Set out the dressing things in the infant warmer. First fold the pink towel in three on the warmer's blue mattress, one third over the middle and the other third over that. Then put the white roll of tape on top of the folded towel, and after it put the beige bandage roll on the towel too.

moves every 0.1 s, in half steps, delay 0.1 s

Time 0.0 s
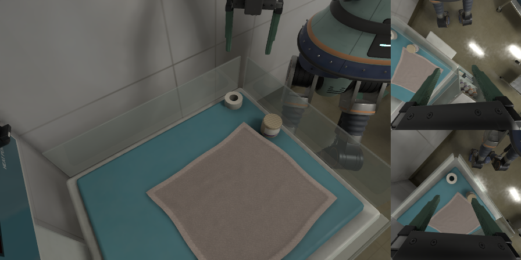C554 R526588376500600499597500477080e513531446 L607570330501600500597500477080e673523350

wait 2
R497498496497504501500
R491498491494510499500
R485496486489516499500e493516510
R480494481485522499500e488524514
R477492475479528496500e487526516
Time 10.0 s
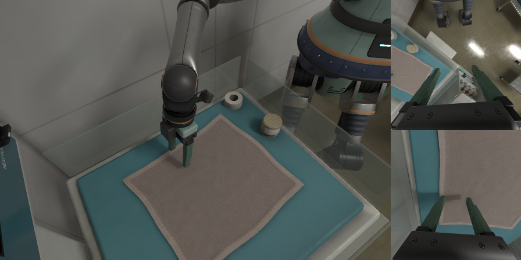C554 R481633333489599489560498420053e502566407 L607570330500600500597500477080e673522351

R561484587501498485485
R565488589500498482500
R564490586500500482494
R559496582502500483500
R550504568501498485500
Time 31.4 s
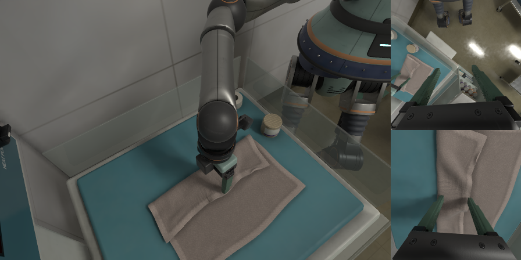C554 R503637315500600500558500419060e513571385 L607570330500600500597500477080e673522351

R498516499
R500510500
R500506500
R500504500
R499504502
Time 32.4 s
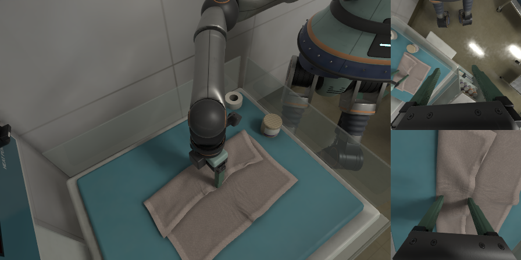C554 R498640322500600499562500421060e509573390 L607570330500600500597500477080e673522351

R465504543502490501500
R465504543503490499500
R467504542503492499500
R474506534500494500500
R481504524500494500500
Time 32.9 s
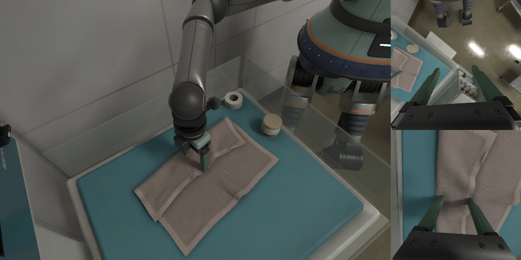C554 R489641332500600500568500426060e504573401 L607570330500600500597500477080e674522351

R488504514
hold
hold
hold
R500482500
R506460501502500501490
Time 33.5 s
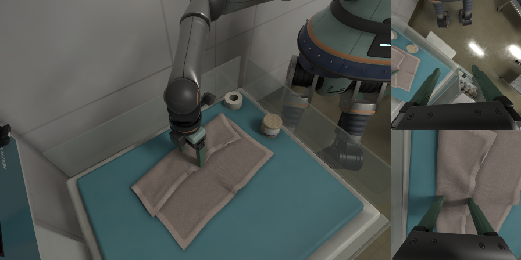C554 R488641335500600499569499428060e503573404 L607570330500600500597500477080e673522351

R532454494503500504490
R562464489504502505494
R582476485504502505500
R590486485506500505494
R595490485506500505500e516490463
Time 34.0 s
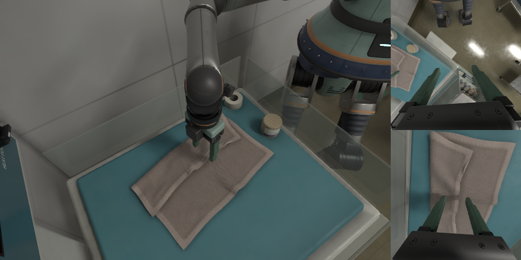C554 R499631333497600502568504427049e503570402 L607570330500600500597500477080e673522351

R596490484506500505493e520486461
R593492485504500505500e523486460
R590494485504500505496e526490457
R581502487505502503500e527502455
R566510489505502503500e526502462
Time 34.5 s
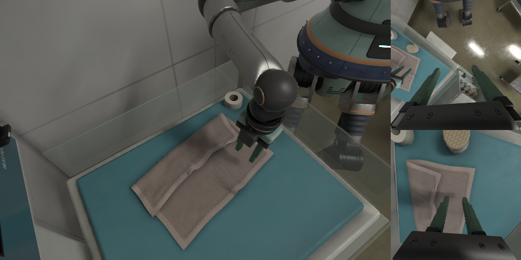C554 R525629328492599508568511428032e509567392 L607570330500600500597500477080e673523351

R538522495e516506477 Le502500496
R514524498
R504516500
hold
hold
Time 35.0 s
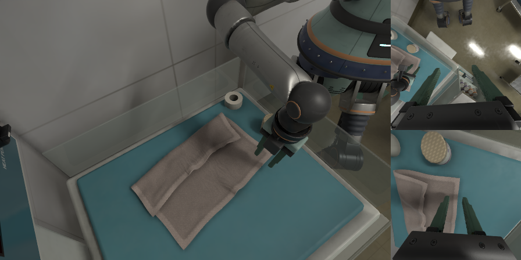C554 R534633327491599510567514427032e513569386 L606570330501600500597500477080e673523350

R498500499
R498502499
R497518501
R495532502
R495534502
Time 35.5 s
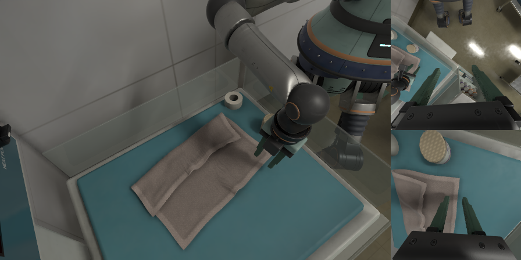C554 R534635327491599510567514427032e512569386 L607570330500600500597500477080e673523350

R496526500
R497516501
hold
hold
hold
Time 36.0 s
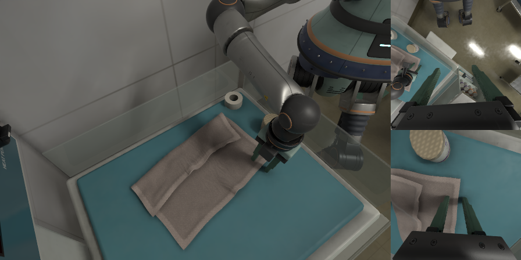C554 R533641327491599510567514427032e512572386 L607570330500600500597500477080e673523350

R500502500
R500508500
R500512500
R500510500
R499510502502498501494
hold
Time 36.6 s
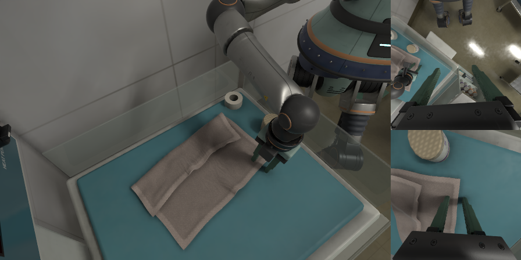C554 R533641327491599509567513427030e512572386 L607570330500600500597500477080e673523350

R495508506502500501493
R494508508
R493506510502500501492
hold
R495506506504500502493
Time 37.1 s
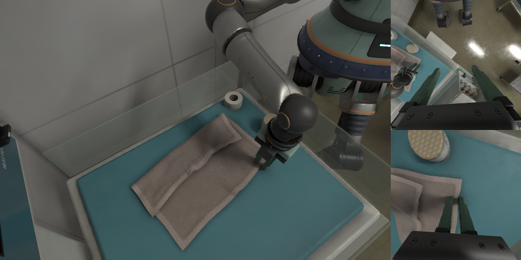C554 R533642327491599509568513428013e512573387 L607570330500600500597500477080e673523350

R495506506504500502493
R495506504
R495508504500500500500
hold
hold
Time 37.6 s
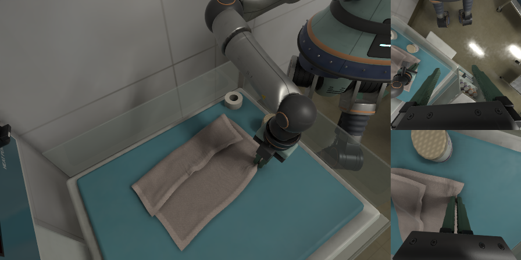C554 R532642328491599510568513428004e512573387 L607570330500600500597500477080e673523350

hold
R494484508
R486462513
R478446520
R472444528
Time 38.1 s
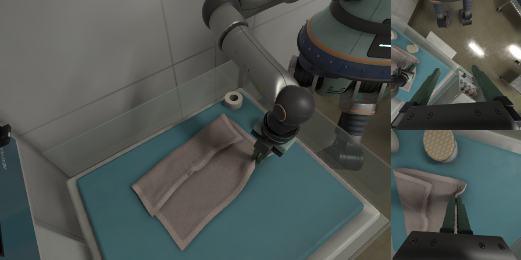C554 R530636330491599510568514428004e510571389 L606570330500600500597500477080e673523350

R464450536
R459458542
R456472547499500497500
R455486549496500494500
R453500548495498493500
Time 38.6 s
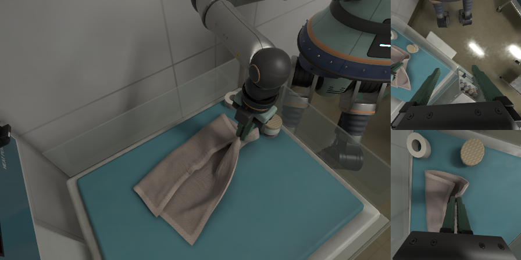C554 R520626341492599509568512428004e504568402 L607570330500600500597500477080e673523350

R450512549494498495500
R453524548494500495500
R458532544495500493500
R459538542495498493500
R463540537496498495500
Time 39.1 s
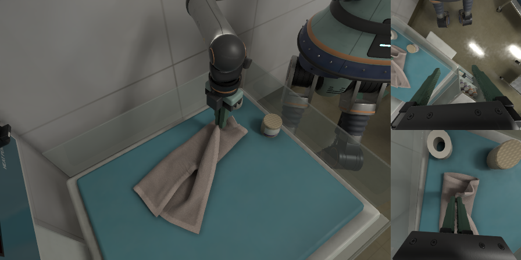C554 R507631354498600502569503428004e499571421 L607570330500600500597500477080e673523350

R471534530497500496500
R480524521498500499520
R490510511
R498500504500500500526
R500494500
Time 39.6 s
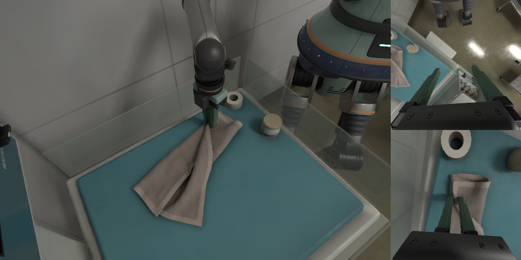C554 R502637360500600500570500428019e498572431 L607570330500600500597500477080e673523350

R498492499
R501494498
hold
hold
hold
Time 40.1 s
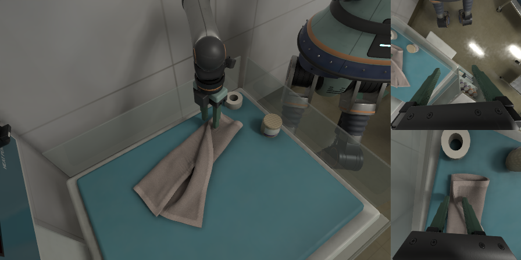C554 R502636360500600500569500428032e498572431 L607570330500600500597500477080e673523350

R498476499
R497454492500498500500
R495454462498488504500
R493468429496476507500e504484439 Le498500499
R490484410495468509500e509484426
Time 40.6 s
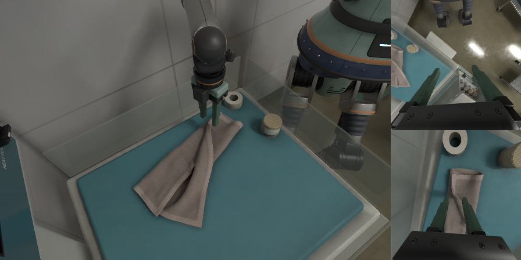C554 R501628354498600499574501433032e498571427 L607570330500600500597500477080e673523350

R487496402493466510500e513490421
R487504402493466510500e518494420
R487506402492466512500
R490504401492466512500
R490504401492466512500
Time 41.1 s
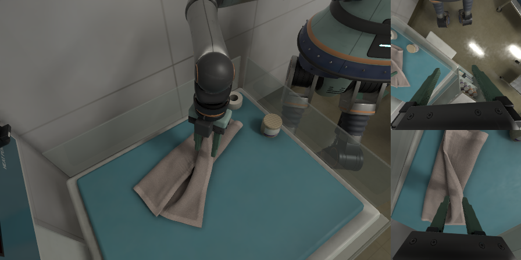C554 R497627328490599491591505459032e502568406 L607570330500600500597500477080e673523350

R488504400495466511500
R487506402495466511500
R490512410493470510500
R492520427494476508500
R494526454495484504500
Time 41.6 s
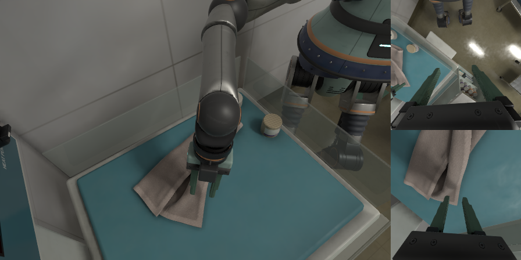C554 R494629303486597483598512487032e514570385 L607570330500600500597500477080e673523350

R497528480
R498518495
R501508498499500502500
hold
hold
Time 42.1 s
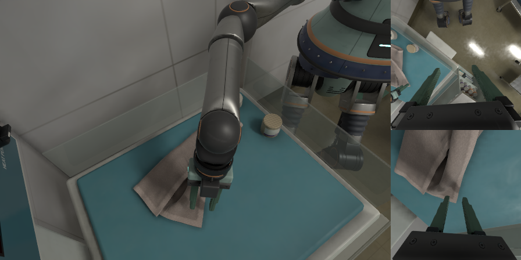C554 R494634298485597481599514492032e518573379 L607570330500600500597500477080e673523350

hold
hold
R497516501
R496532500
R496534498e505510498
R498526499e504506497
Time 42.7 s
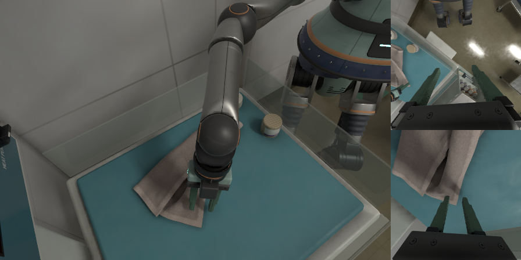C554 R493637298485597481599514491032e518575379 L607570330500600500597500477080e673523350

R500514500e502500501
Re501502498
hold
hold
hold
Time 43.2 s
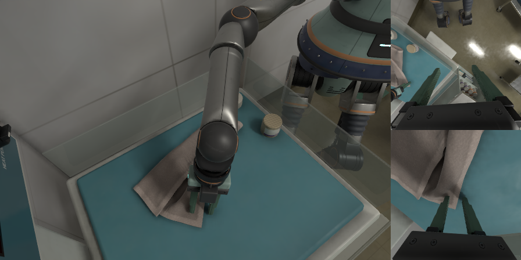C554 R493641298485597481599514492032e519576378 L607570330500600500597500477080e673523350

R500506500
R500510500
R500512500
R500512500500500500494
R497512501
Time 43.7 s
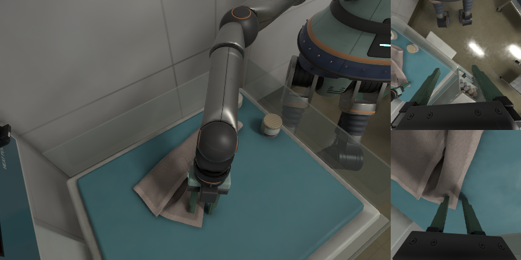C554 R493641298485597480599514491031e519576378 L607570330500600500597500477080e673523350

R495510502502500501489
R490510502
R488508501501500503492
R487508503
R488508501499502502493
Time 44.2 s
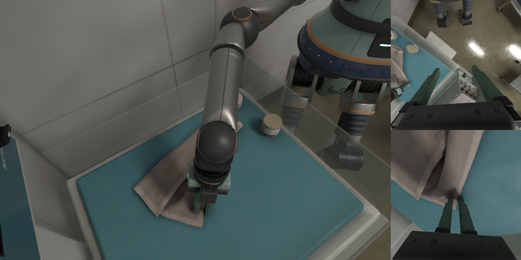C554 R493641298485597480599513492013e519576378 L607570330500600500597500477080e673523350

R488508501499502502493
R493508501
R495508502
R495508502
hold
hold
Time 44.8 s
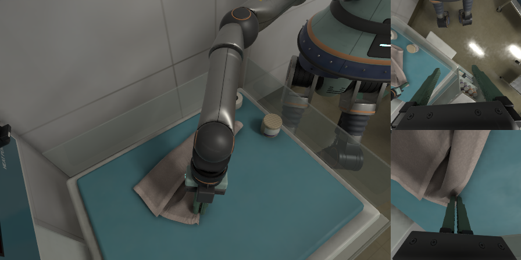C554 R492641298484597480599514491004e519576378 L607570330500600500597500477080e673523350

hold
R491486504498510499500
R485466508496520498500
R478456507493528496495
R477456506490532497500
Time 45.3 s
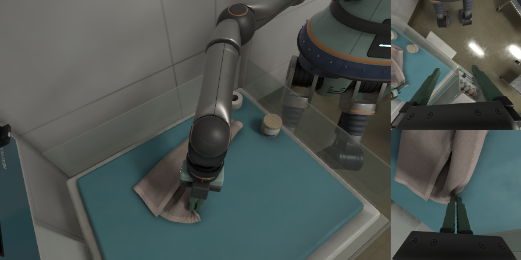C554 R489637299483596480597513481004e518575380 L606570330501600500597500477080e673523350

R472464506490534497500
R470472507491534495500
R462478512491534495500
R457484518488534496500
R453490526490534497500
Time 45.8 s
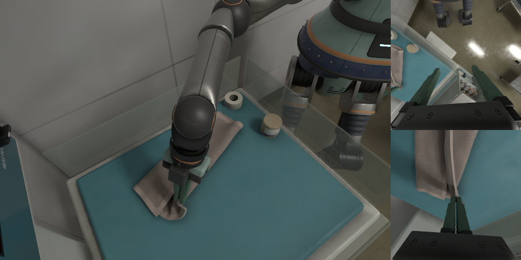C554 R481629302480595477587506451002e515571383 L607570330500600500597500477080e673523350

R447498534490532497500
R446510540492524498500
R447524543495516497500e476506535
R452532541498510499500e483506529
R459536537500506500500
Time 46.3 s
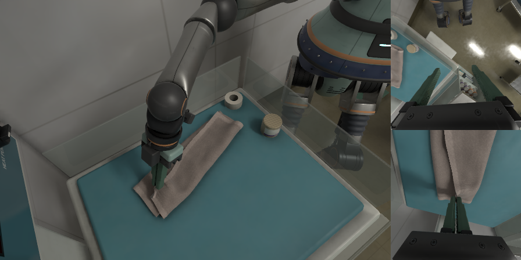C554 R467631312477594475573500432002e509572392 L607570330500600500597500477080e673523350

R469534529
R478524520500500500522
R490510511
R496500503500500500525
R501494498
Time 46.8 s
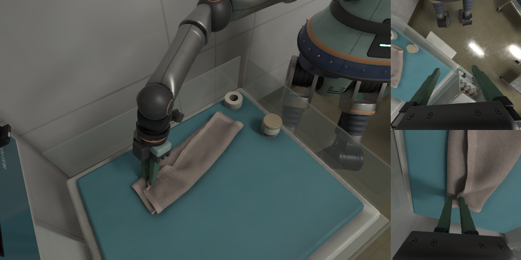C554 R460637318476594475572500431020e506575396 L607570330500600500597500477080e673523350

R501492498
hold
R500498500
hold
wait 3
R502476501
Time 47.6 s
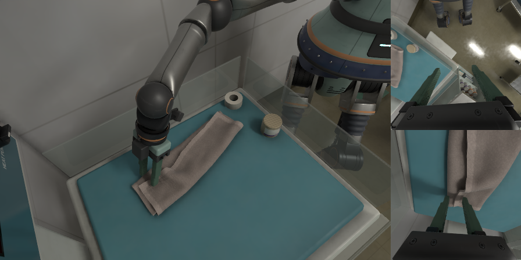C554 R461636318476594475572500431032e506574396 L607570330500600500597500477080e673523350

R505452507500498500505
R526450529503488499500
R549462554508478497507
R563478570512472495500
R570490578513468496506
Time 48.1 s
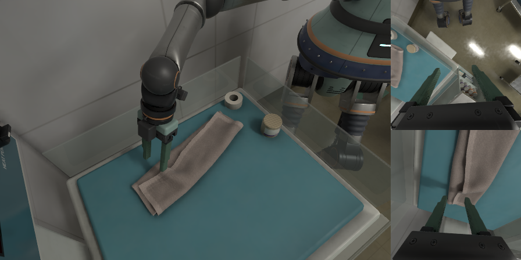C554 R468626325480595476580502439044e502571405 L607570330500600500597500477080e673523350

R571496581513466496500
R572496579513466496507
R574496580514466494500
R575496583514466494506
R573496582513466496500
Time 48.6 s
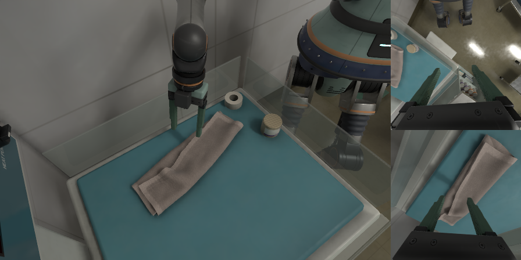C554 R487624347489598483594505467061e498571426 L607570330500600500597500477080e673523350

R573496582513466496506
R571496581514466494500
R571496581514466494506
R573496582514466494500
R571496581514466494505
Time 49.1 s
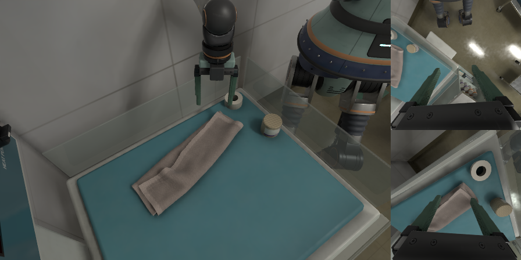C554 R507623369496600492600504498074e499571442 L607570330501600500597500477080e673523350

R566502574513470496500
R554512561511474497500e509510531 Le498500499
R533522537506484496500
R514526516504494497500
R504520506
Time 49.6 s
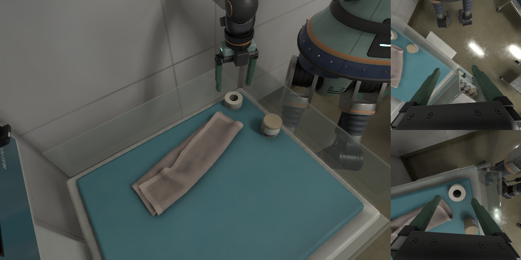C554 R520626384499600499598501520079e501573452 L607570330501600500597500477080e673523350

hold
hold
hold
R502520496
R505542496
R504550497
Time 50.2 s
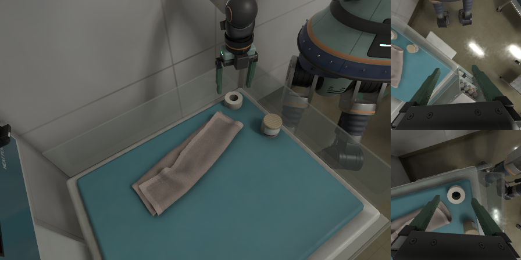C554 R521629384500600500598500520079e501573452 L607570330500600500597500477080e674523350

R503548499
R500542500
R500532500
R500516500
R500504500
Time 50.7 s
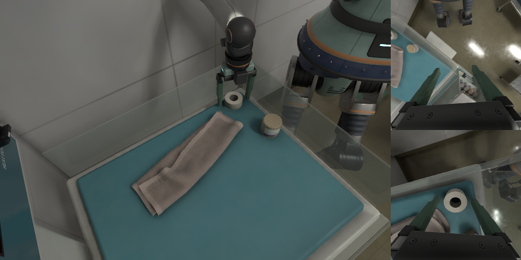C554 R521641383500600500598500520079e501573451 L607570330500600500597500477080e674523350

hold
hold
R500500500500500500495
hold
R500500500500500500495
R500500500500500500495
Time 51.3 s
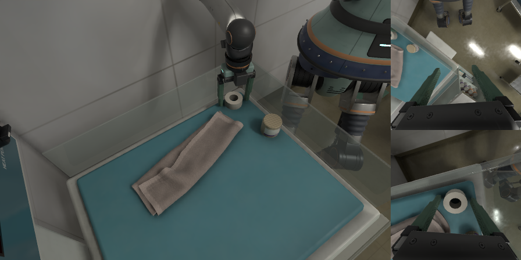C554 R521641383500600500598500520072e501573451 L607570330500600500597500477080e674523350

R500500500500500500495
R500500500500500500495
R500500500500500500495
R500500500500500500495
R500500500500500500495
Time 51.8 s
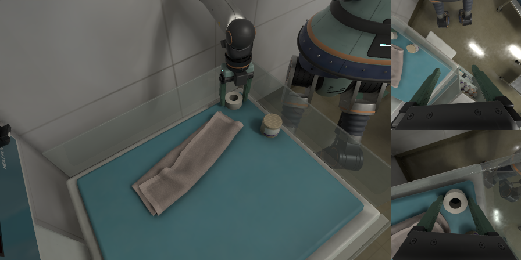C554 R521641383500600500598500520059e501573451 L607570330500600500597500477080e674523350

R500500500500500500495
R500500500500500500495
R500500500500500500495
hold
R500500500500500500495
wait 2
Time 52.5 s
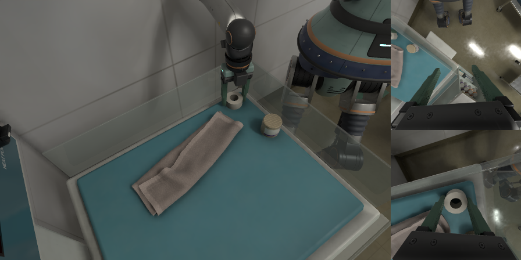C554 R521641383500600500598500520052e501573451 L607570330500600500597500477080e674523350

R500474500
R497446496500500500505
R491426487
R481420470
R466444444
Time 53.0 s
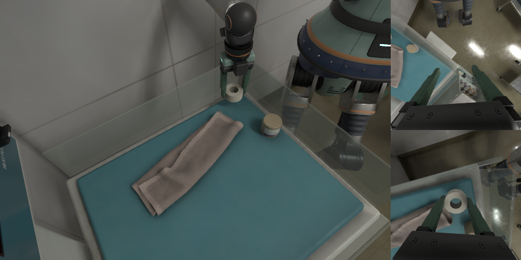C554 R520629381500600500598500520052e501572451 L607570330500600500597500477080e674523350

R450476421
R443496410
R443500408
R442502407e501488418
R442502407e506486418
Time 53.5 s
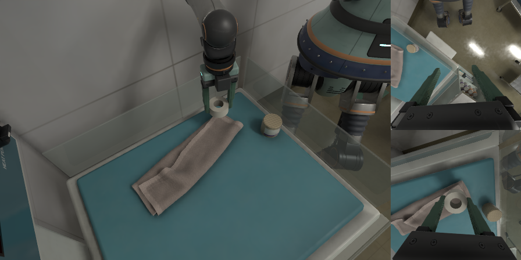C554 R506624360501600501598499520052e498571432 L607570330500600500597500477080e674523350

R441502409e510488418
R443504410
R447514419
R457526435
R471534460
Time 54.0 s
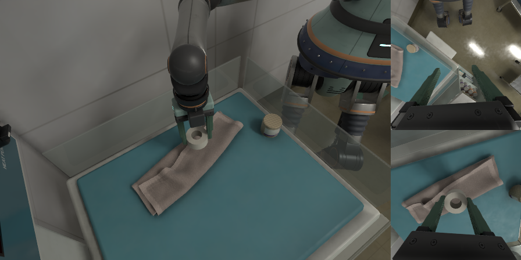C554 R491625337501600500598499520052e501568409 L607570330500600500597500477080e674523350

R488534485
R496522498
hold
hold
R500500500
R500502500
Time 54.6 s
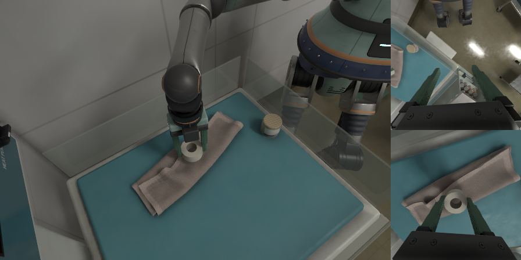C554 R489631333500600500598500520052e503570403 L607570330500600500597500477080e674523350

R500510500
R500518500
R499522502
R499522502
R499518502
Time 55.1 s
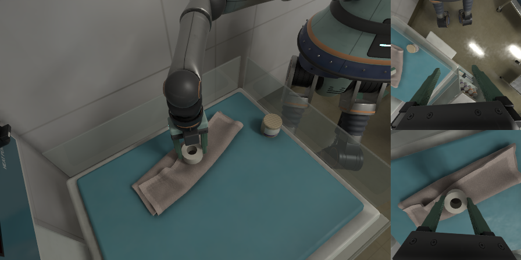C554 R489635333500600500598500520052e503572403 L607570330500600500597500477080e674523350

R500514500500500500516
hold
hold
R500500500
R500500500500500500512
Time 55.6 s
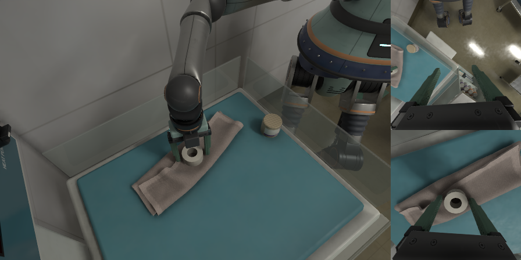C554 R489637333500600500598500520068e503573403 L607570330500600500597500477080e674523350

hold
R500498500
hold
hold
hold
R500474500
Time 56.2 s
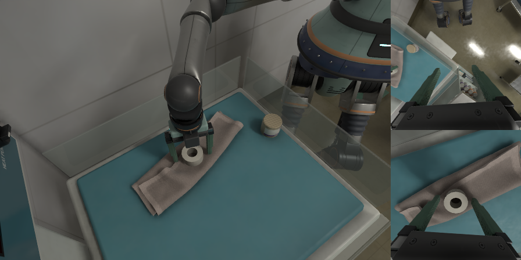C554 R489637333500600500598500520080e503573403 L607570330500600500597500477080e674523350

R502448501
R515430505500506500500e497474510
R536428514500512500500e494468520
R563446526502522501500e491480531
R587468533502532501500e490492533
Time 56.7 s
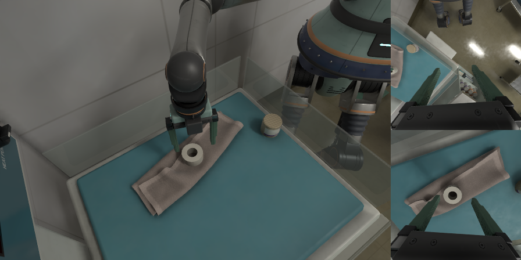C554 R492623335500600499599500516080e502568405 L607570330500600500597500477080e674523350

R595482535500536500500
R598484536500536500500
R600482537500536500500
R600484537501536498500
R601484536499536497500
